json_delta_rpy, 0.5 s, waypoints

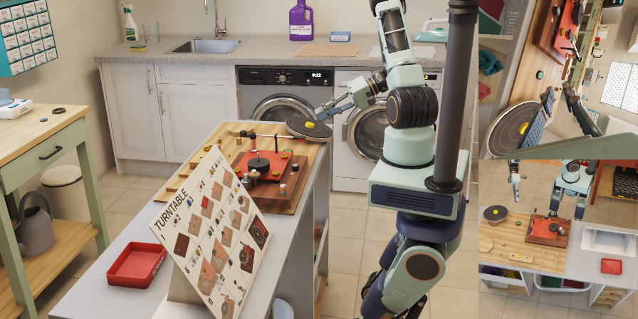R 380 -321 167, 79 41 -45, 19 55 82, 24. Base. Camera -166 1358 803, 43 -80 -42, -89 -45 -6

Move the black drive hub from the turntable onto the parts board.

{"arm": {"position": {"x": 22.8, "y": 91.0, "z": 26.0}, "rotation": {"roll": -15.1, "pitch": 10.8, "yaw": 11.2}}}
